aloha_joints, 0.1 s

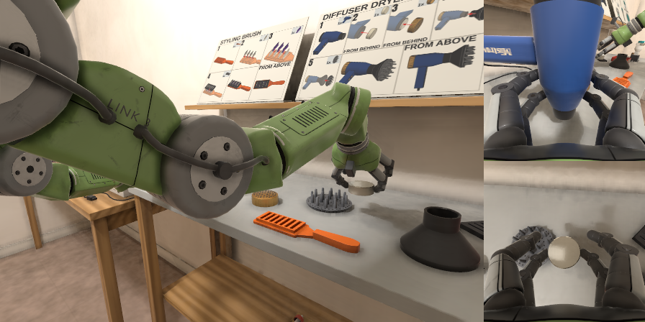R joints 10 -25 71 58 30 -69 94, 637 -254 96, 72 3 -69, 5 -100 0, 70, tips 18 -43 147, 18 43 146, -18 34 151, -18 -34 151. L joints 25 -33 53 58 119 -85 12, 520 143 93, 70 -71 0, -71 -70 0, 68, tips 19 43 146, 18 -42 146, -18 -33 146, -18 35 146. Torso joints 742. Base. Camera -17 -416 293, 76 61 -22, 62 -78 -4
[0.444, -0.583, 0.929, 1.018, 2.070, -1.477, 0.208, 0.54, 0.019, 0.043, 0.146, 0.018, -0.042, 0.146, -0.018, -0.033, 0.146, -0.018, 0.035, 0.146, 0.173, -0.435, 1.235, 1.010, 0.516, -1.200, 1.647, 0.55, 0.018, -0.043, 0.147, 0.018, 0.043, 0.146, -0.018, 0.034, 0.151, -0.018, -0.034, 0.151, 0.742, 0.000, 0.000, 0.000]

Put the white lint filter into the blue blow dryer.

[0.444, -0.585, 0.930, 1.021, 2.070, -1.476, 0.206, 0.43, 0.018, 0.015, 0.141, 0.018, 0.001, 0.134, -0.018, 0.007, 0.130, -0.018, -0.006, 0.130, 0.142, -0.592, 1.328, 1.134, 0.568, -1.283, 1.645, 0.56, 0.018, -0.043, 0.147, 0.018, 0.044, 0.146, -0.018, 0.023, 0.149, -0.018, -0.025, 0.150, 0.742, 0.000, 0.000, 0.000]
